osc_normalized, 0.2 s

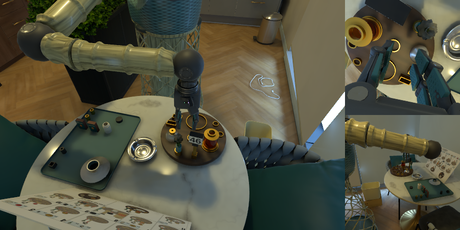R 711 -88 896, 0 1 -100, -32 -95 -1, 41. Camera 1169 -229 1431, -68 13 -72, 22 98 -3

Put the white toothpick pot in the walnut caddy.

[-0.128, -0.262, -0.061, 0.000, 0.000, -0.001, 0.27]
